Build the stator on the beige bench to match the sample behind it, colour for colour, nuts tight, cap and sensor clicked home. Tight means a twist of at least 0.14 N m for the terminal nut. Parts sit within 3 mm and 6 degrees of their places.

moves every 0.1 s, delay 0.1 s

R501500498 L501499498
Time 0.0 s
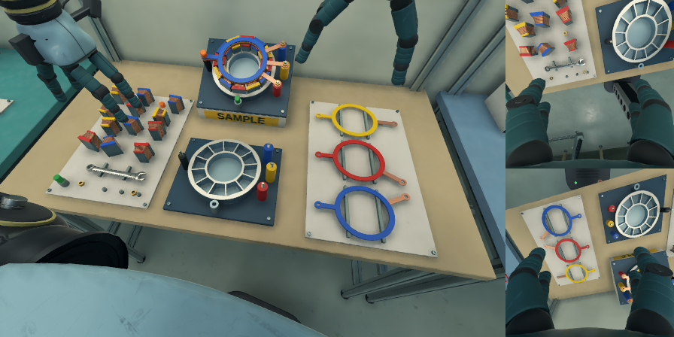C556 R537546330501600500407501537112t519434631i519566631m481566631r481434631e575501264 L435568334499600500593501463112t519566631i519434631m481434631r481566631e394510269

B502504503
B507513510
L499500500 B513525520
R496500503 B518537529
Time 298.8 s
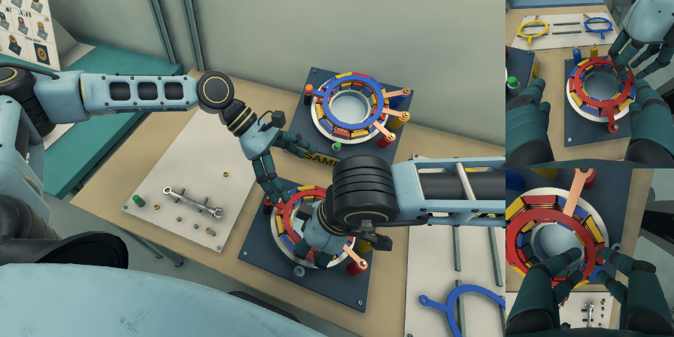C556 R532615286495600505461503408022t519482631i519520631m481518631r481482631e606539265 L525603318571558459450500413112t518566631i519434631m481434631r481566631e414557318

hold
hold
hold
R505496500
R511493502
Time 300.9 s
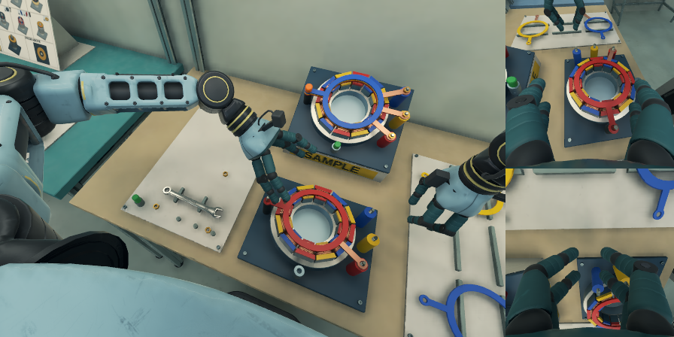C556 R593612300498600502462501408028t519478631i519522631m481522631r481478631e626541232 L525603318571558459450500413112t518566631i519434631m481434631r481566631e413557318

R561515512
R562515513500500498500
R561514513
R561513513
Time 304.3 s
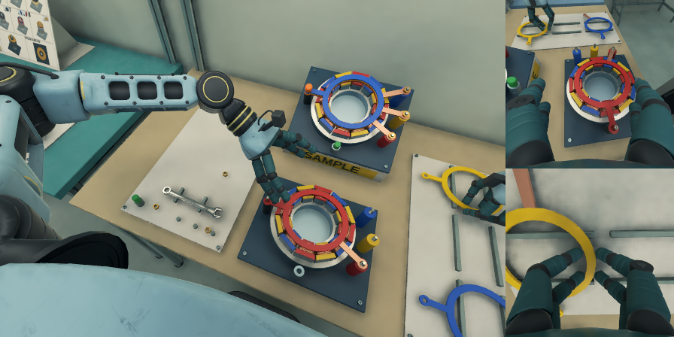C556 R640634311500600501462501408019t519482631i519517631m481516631r481483630e623552241 L525603318570558459450500413112t518566631i519434631m481434631r481566631e413557317

hold
R499500499
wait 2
R499500499
R499501499
Re498497504
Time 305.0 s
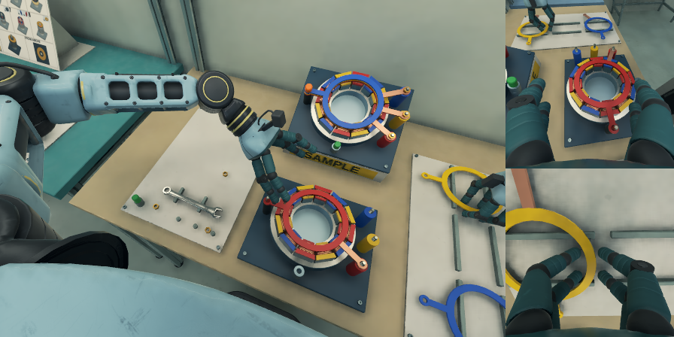C556 R640634311500600501462501408021t519481631i519518631m481519631r481481631e623552241 L525603318571558459450500413112t518566631i519434631m481434631r481566631e413557318

Rt500505500i500494500m500495500r500505500
hold
Rt500505500m500495500r500505500
Rt500505500i500494500m500495500r500505500
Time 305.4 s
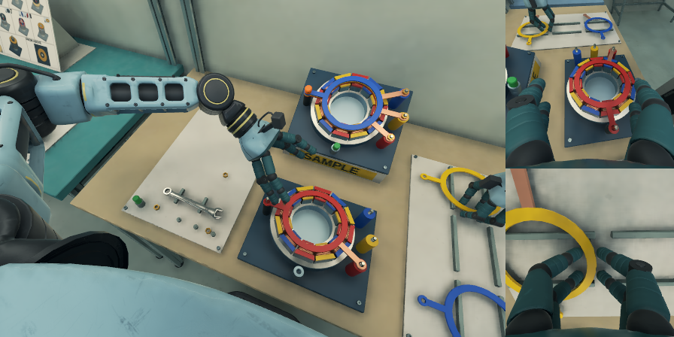C556 R640636311500600501462501407013t519485631i519514631m481516631r481485631e623553242 L525604318571558459450500413112t518566631i519434631m481434631r481566631e413558318

Rt500505500i500499500m500495500r500505500
Rt500500499m500495500r500501500
Rt500505498i500492497m500494498r500507497
Rt500511495i500480491m500483492r500517492
Rt500518491i500471484m500474485r500527485
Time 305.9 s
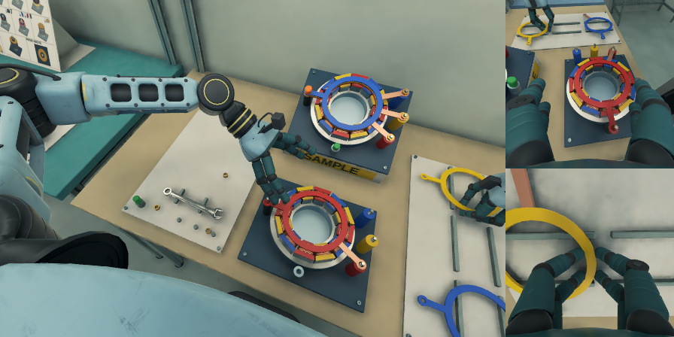C556 R640636311500600501462501407008t519488631i519512631m481512631r481488631e623553242 L525604318570558459450500413112t518566631i519434631m481434631r481566631e413558318

Rt500519491i500470483m500473484r500528484
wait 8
R499497500
R499495500
R499492500
R499490499
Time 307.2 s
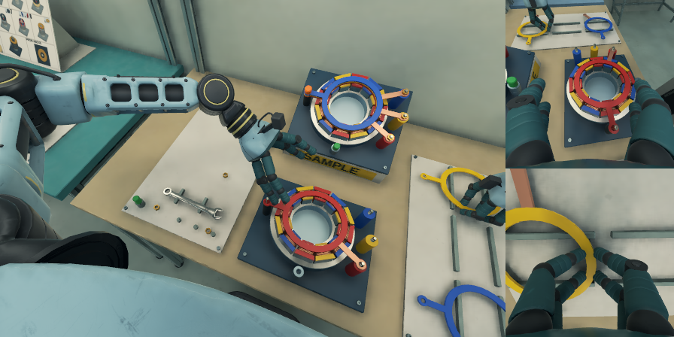C556 R640635311500600501462501407007t518489630i519512631m481511631r481488631e622552242 L525604318570558459450500413112t518566631i519434631m481434631r481566631e413558317

R499488499
R500488499
R500489499
R499492499
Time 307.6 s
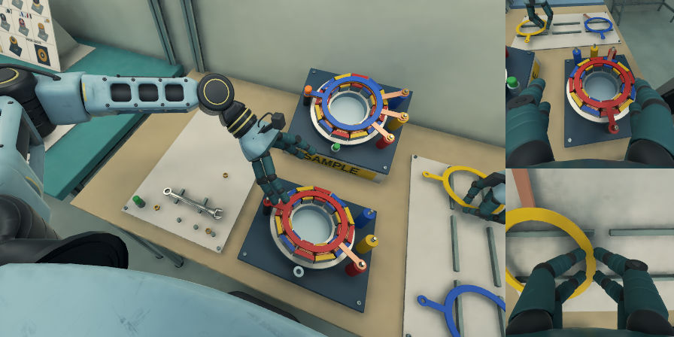C556 R640633311500600501462501408007t518489630i519511631m481511631r481488631e623551241 L525604318570558459450500413112t518566631i519434631m481434631r481566631e413558317

R499494499
hold
hold
hold
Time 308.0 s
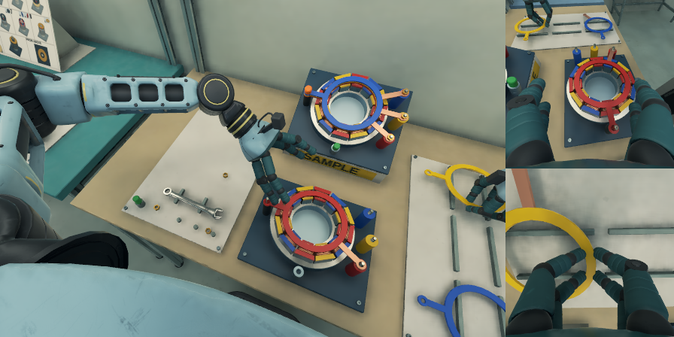C556 R640631311500600501462500408007t518489630i519511631m481511631r481488631e623551241 L525604318570558459450500413112t518566631i519434631m481434631r481566631e413558317

R499499499
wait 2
R496495499
R493491499
R491485498
R489480497
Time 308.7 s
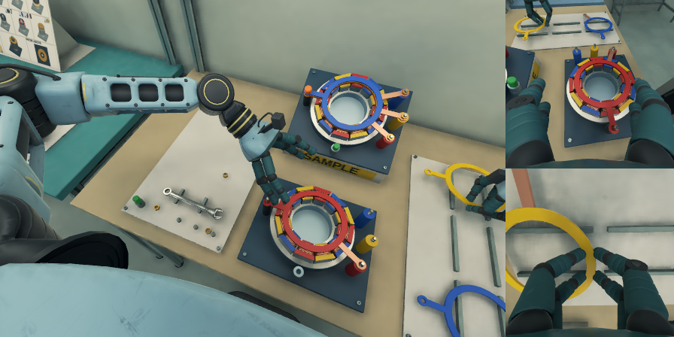C556 R639629311500600501462501407007t518488630i519511631m481511631r481488631e623550240 L525604318570558459450500413112t518566631i519434631m481434631r481566631e413558317

R486477496
R482476496
R476475495501500500500
R471475493
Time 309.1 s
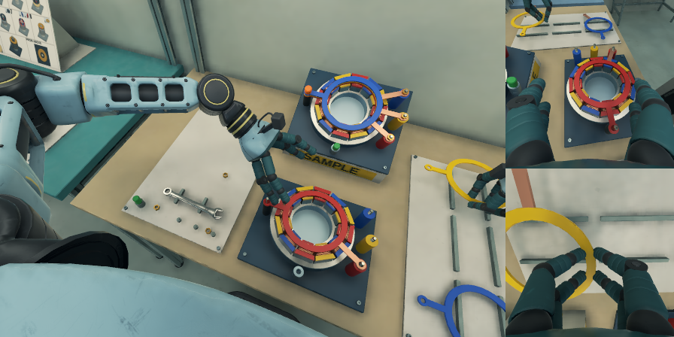C556 R634622310500600501462501408007t518488630i519511631m481511631r481488631e624547236 L525604318570558459450500413112t518566631i519434631m481434631r481566631e413558317

R467475491502500499500
R466475490
R462479489
R459484489
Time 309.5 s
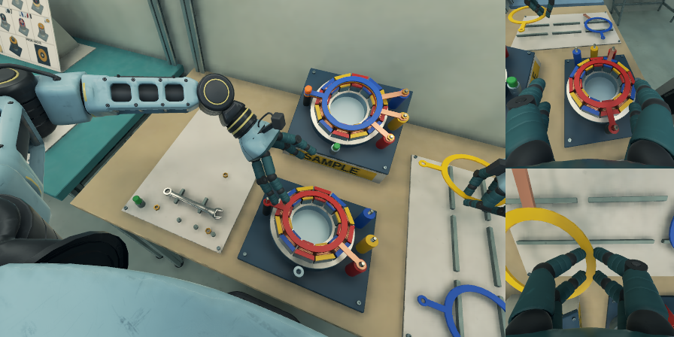C556 R624615308502600503462503408007t518488630i519511631m481511631r481488631e626544231 L525604318570558459450500413112t518566631i519434631m481434631r481566631e413558318

R454489488
R450493488
R447496487e499495502
R446497486501500500500e499494503
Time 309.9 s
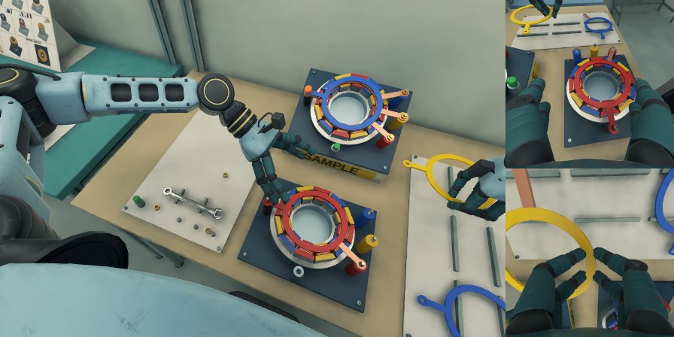C556 R610612304502600503462503408007t518488630i519511631m481511630r481488631e626543230 L525604318570558459450500413112t518566631i519434631m481434631r481566631e413558318

R445499486
R445500486
R446501486
R446500487
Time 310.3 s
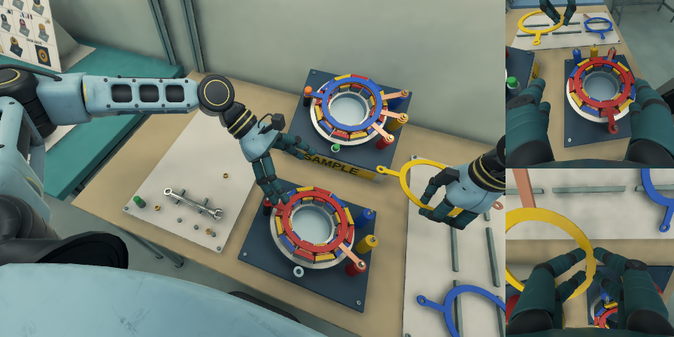C556 R593613300502600504462504408007t518488630i519511631m481511630r481488631e626542232 L525605318571558459450500413112t518566631i519434631m481434631r481566631e413558318

R446500487
R446499487
R446499487e490495526
R446499486e488494528
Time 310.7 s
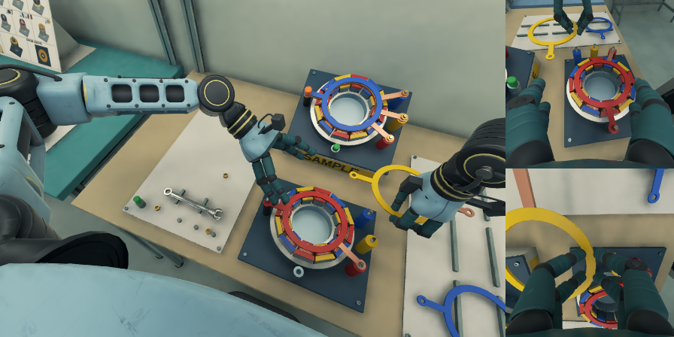C556 R576613297502600504462504408007t518488630i519511631m481511630r481488631e624541238 L525605318570558459450500413112t518566631i519434631m481434631r481566631e413558318

R446499485501499500500e486494530
R446499485e484495532
R446499485e482496534
R447499485e478497536
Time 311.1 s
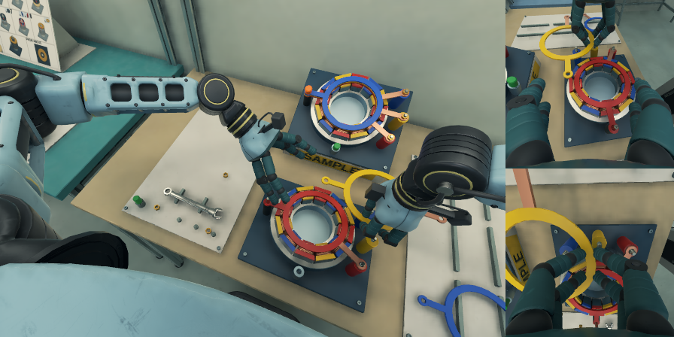C556 R560612293503600504463505407007t518488630i519511631m481511630r481488631e619539248 L525604318570558459450500413112t518566631i519434631m481434631r481566631e413558318

R447500486e475497537
R448501486
R453502488
R459504490
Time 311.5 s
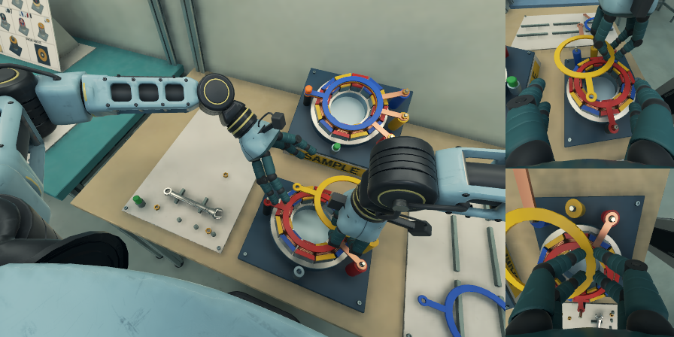C556 R544612289503600504463505407007t518488630i519511631m481511630r481488631e611538260 L525604318571558459450500413112t518566631i519434631m481434631r481566631e414558318

R466505491
R472507492
R478506494
R484505495
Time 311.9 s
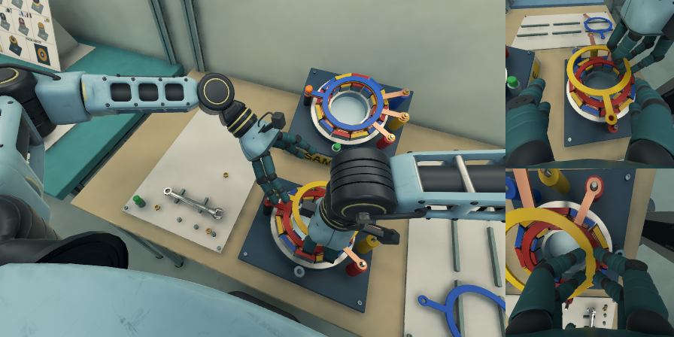C556 R534614286503600504463505407007t518488630i519511631m481511630r481488631e604539267 L525604318571558459450500413112t518566631i519434631m481434631r481566631e414557318

R490503497
hold
hold
hold
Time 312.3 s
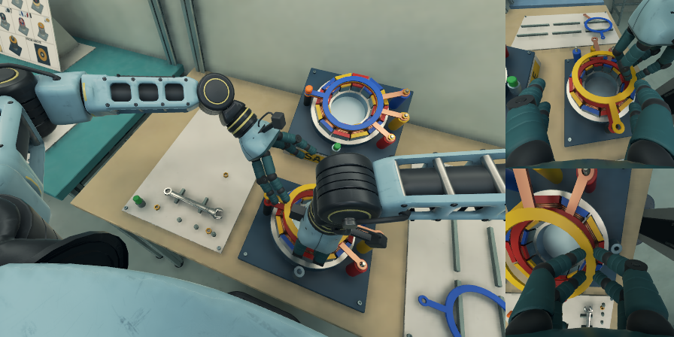C556 R531615286502600504463505407007t518488630i519511631m481511630r481488631e602540269 L525604318571558459450500413112t518566631i519434631m481434631r481566631e414557317

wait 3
R501500498
hold
Rt501517492i499472484m499474485r499528484
hold
hold
R501501499501500499500
R501502498502500499500
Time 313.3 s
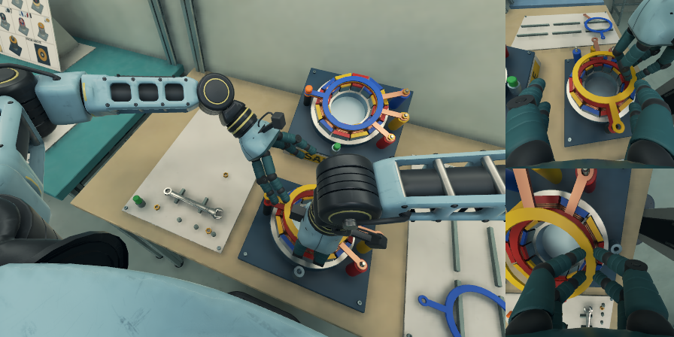C556 R532615286502600504463505407007t519488630i519511631m481511630r481488631e602540269 L525604318571558459450500413112t518566631i519434631m481434631r481566631e414557318

R501503498502500498500
R500503498502501498500
R500503498
hold
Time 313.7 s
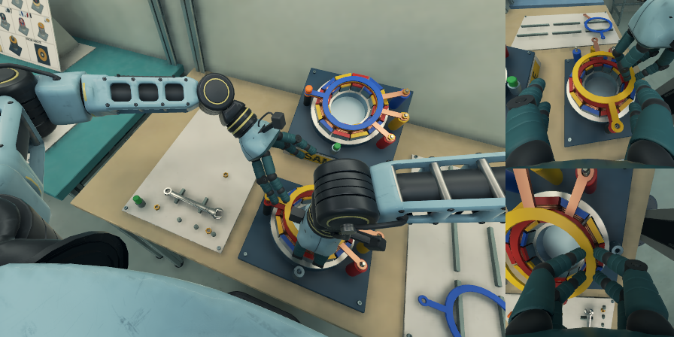C556 R532616286504600506462507408007t519488630i519511631m481511630r481488631e601540269 L525604318571558459450500413112t518566631i519434631m481434631r481566631e414557318

hold
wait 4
R500501499500499500500
R501502499
R501504499
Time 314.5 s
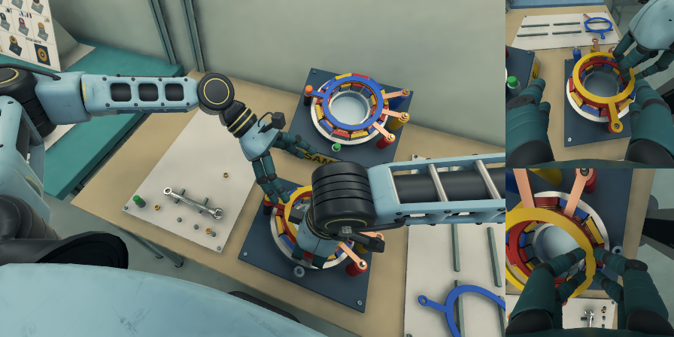C556 R532617286504600506462507408007t519488630i519511631m481511630r481488631e601540270 L525604318571558459450500413112t518566631i519434631m481434631r481566631e414557318

R500504499
R500505499
R500504499501500500500
R501503499
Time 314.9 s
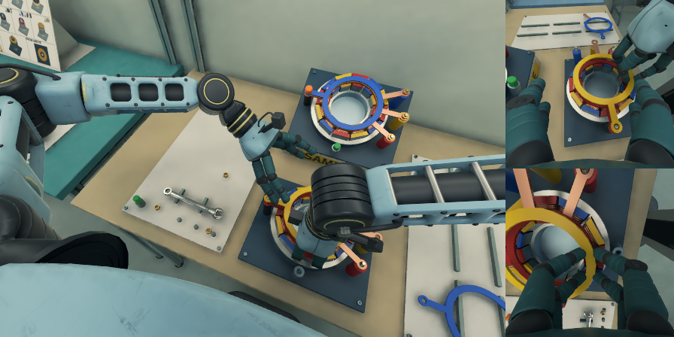C556 R532619286504600506463507407007t519488630i519511631m481511630r481488631e601541270 L525604318571558459450500413112t518566631i519434631m481434631r481566631e414557318

hold
hold
hold
R500501498
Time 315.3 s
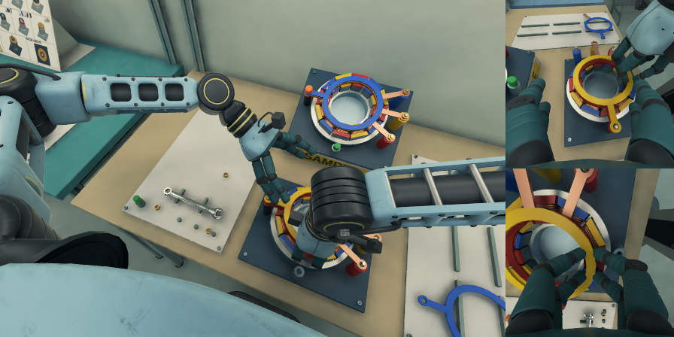C556 R532619286504600506463508407007t519488631i519511631m481511630r481488631e601541270 L525604318571558459450500413112t518566631i519434631m481434631r481566631e414557318

R500502498
R500504499
R500504499
R500504499
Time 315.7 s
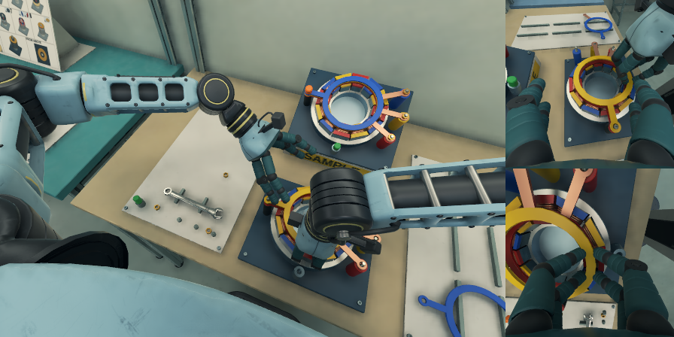C556 R532620286504600506463508407007t519488631i519511631m481511630r481488631e601542270 L525604318571558459450500413112t518566631i519434631m481434631r481566631e414557317

R500503499
hold
hold
R500501499
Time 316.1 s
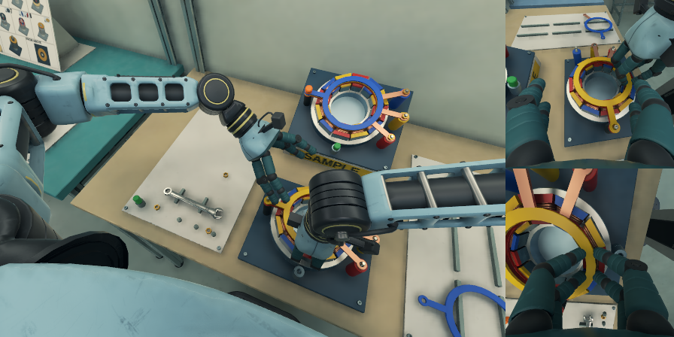C556 R532621286504600506463508407007t519488631i519511631m481511630r481488631e601542270 L525604318571558459450500413112t518566631i519434631m481434631r481566631e414558318

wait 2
Rt500509497i499485493m499486494r499515493
Rt500501500i500501500m500501500r500501500
Rt500498500i500502500m500502500r500498500
Rt500498499i500503500m500503500r500498499
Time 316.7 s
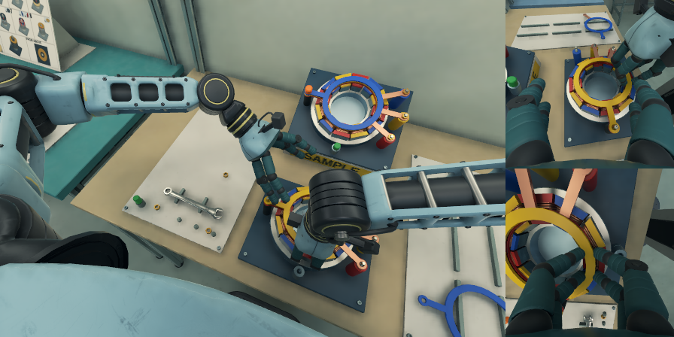C556 R532621286504600506463508407010t519486631i519513631m481512630r481486632e601542270 L525604318571558459450500413112t518566631i519434631m481434631r481566631e414558318

hold
hold
Ri500502500m500502500
hold
Ri500502501m500502501
Ri500502501m500502501
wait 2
Rt500495501i500509501m500508502r500495501
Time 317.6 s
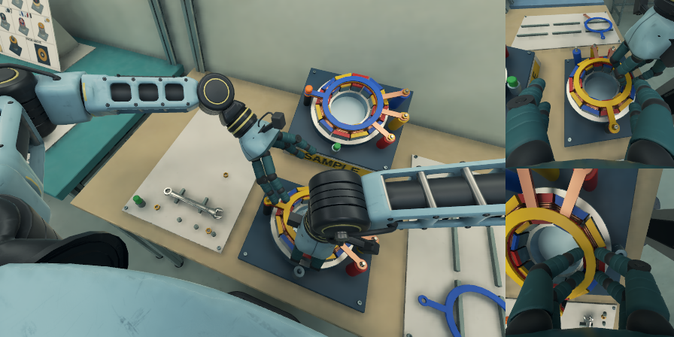C556 R532621286504600507463508407013t519485630i519514631m481514630r481485630e601542270 L525604318571558459450500413112t518566631i519434631m481434631r481566631e414558318

Ri500510501m500510502
Ri500511501m500511502
R500501498m500510502
Ri500506501m500509502
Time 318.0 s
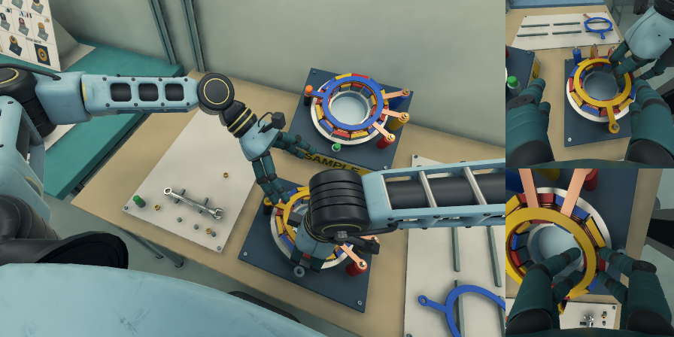C556 R532621286504600507463508408025t519481631i519522631m481519631r481480631e601542270 L525604318571558459450500413112t518566631i519434631m481434631r481566631e414558317

Rm500509502
Ri500499500m500508501
Ri500496500
Rm500508502
hold
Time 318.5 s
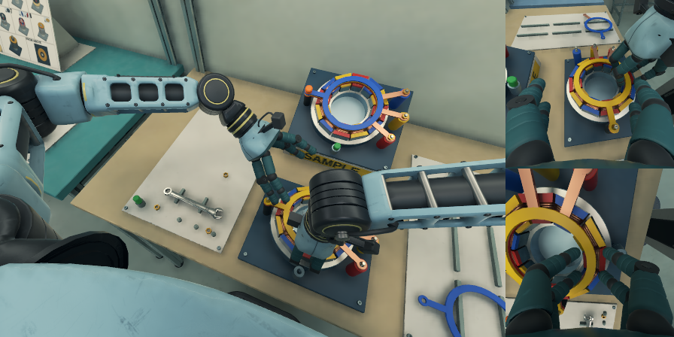C556 R532621286504600507463508408026t519480631i519523632m481521630r481480631e601542270 L525604318571558459450500413112t518566631i519434631m481434631r481566631e414557318

Ri500498499
R500499498
R500496498
R500492498m500505502
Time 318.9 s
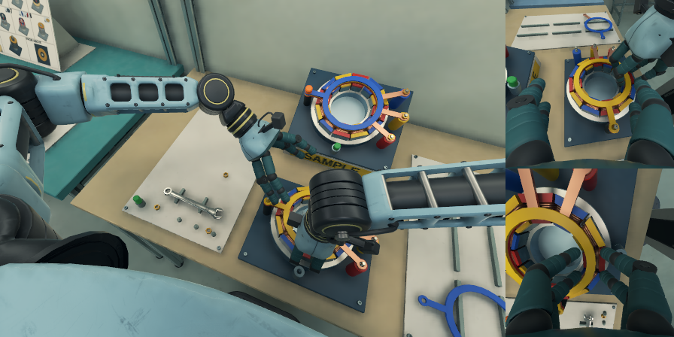C556 R532621286504600507463508408024t519480631i519521631m481525632r481480631e601542270 L525604318571558459450500413112t518566631i519434631m481434631r481566631e414558318

R500488499500500500500m500497499
R501487499m500494499
R501486499
R501489499m500496499
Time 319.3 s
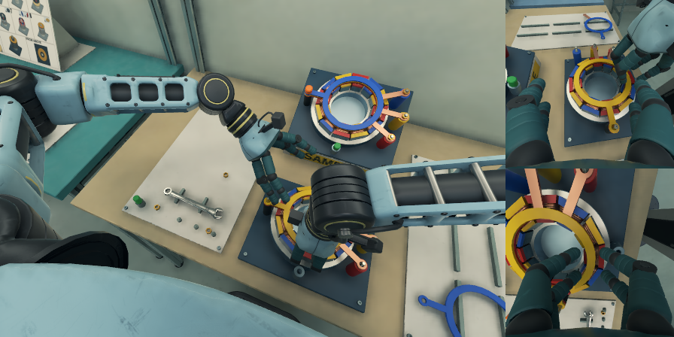C556 R532617286504600506463508408024t519480631i519520631m481522632r481480631e601540270 L525604318571558459450500413112t518566631i519434631m481434631r481566631e414557318

R500492499
hold
hold
hold
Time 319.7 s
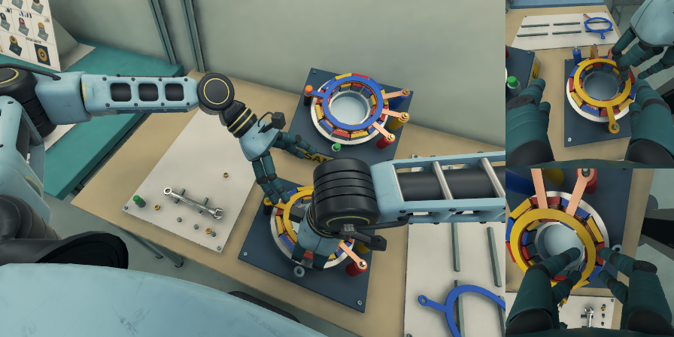C556 R532615286504600506463508408024t519480631i519520631m481520631r481480631e602539269 L525604318571558459450500413112t518566631i519434631m481434631r481566631e414557318

hold
L500500498
R500501499e499496501 Le501498500
Re498494502 L500501499e502495500
Re498492503 Le503491501
Re498491503 Le504489501
Re498490503 Le504487501
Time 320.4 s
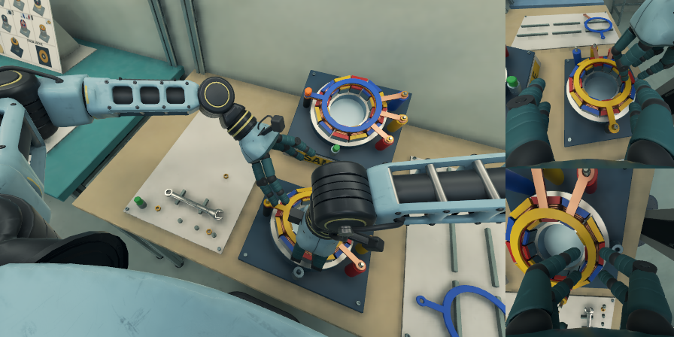C556 R532619286504600506463507407024t519480631i519520631m481520631r481480631e601540270 L525607318571558459450500414112t518566631i519434631m481434631r481566631e414558318

R501500498e497488503 Le504485501
Re497488503 Le505485501
Re497488503 L500500498e505485501
Re497489503 Le505486500
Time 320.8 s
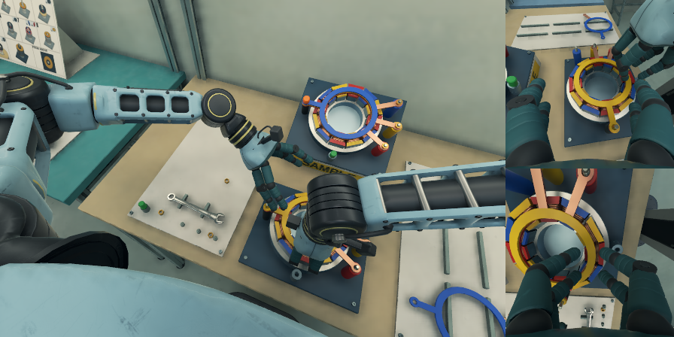C556 R532626286504600506463507408024t519480631i519520631m481520631r481480631e600544271 L525614318571558459450500414112t518566631i519434631m481434631r481566631e415561318

Re497488503 L500499498e505485500
R501499499e497489502 Le505487500
Re498491502 L500499499e504489500
Le503493500
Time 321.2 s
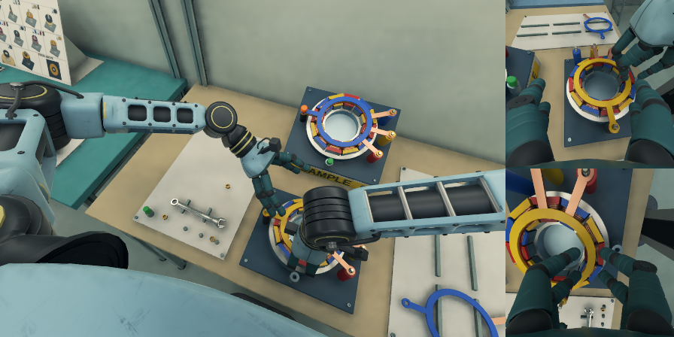C556 R532633286504600506463507407024t519480631i519520631m481520631r481480631e599548272 L525622318571558459450500414112t518566631i519434631m481434631r481566631e417564318

R500499499
hold
hold
hold
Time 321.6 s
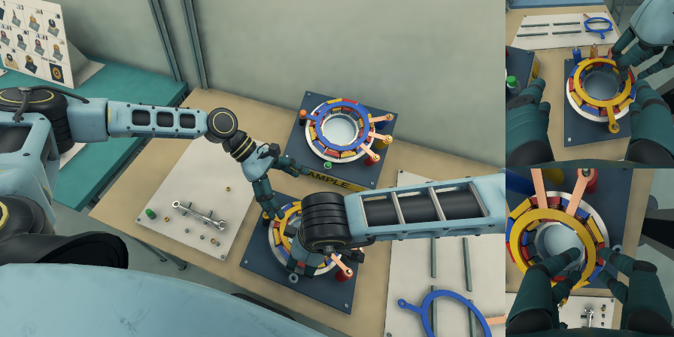C556 R532636286504600506463507408024t519480631i519520631m481520631r481480631e598550272 L525625318571558459450500413112t518566631i519434631m481434631r481566631e417566318

R506497498
R513495498
R522492497499500501500
R529491497t500499500
R535490497498500501500 L501499498
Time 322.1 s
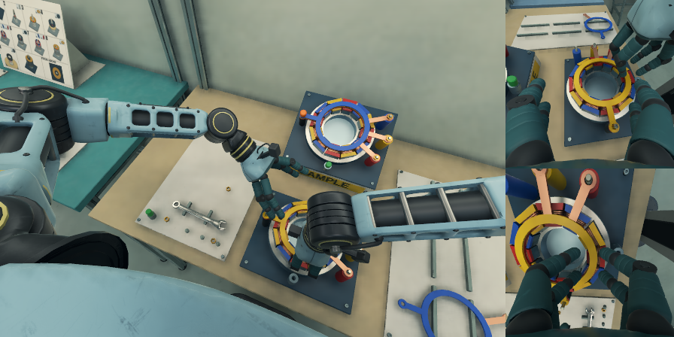C556 R536634285504600506463507407024t519480631i519520631m481520631r481480631e604548268 L525624318571558459450500413112t518566631i519434631m481434631r481566631e417566317

R540491496t500499500i500501500m500501500r500499500
R547494493t500499500
R553496491499501501500t500498500i500502500m500502500r500498500
R556498488e535492448
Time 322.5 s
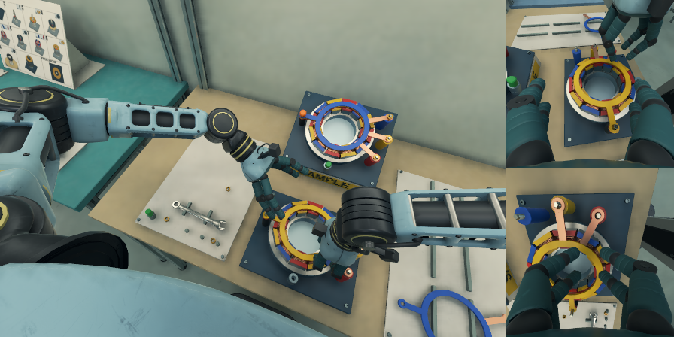C556 R546632285503600505463506407025t519479631i519521631m481521631r481480631e611546261 L525624318571558459450500413112t518566631i519434631m481434631r481566631e417566317

R558499487498501501500t500499500e532493445
R556502484e528499443
R555504481498500501500e525508437
R554508477498500500500e522518432
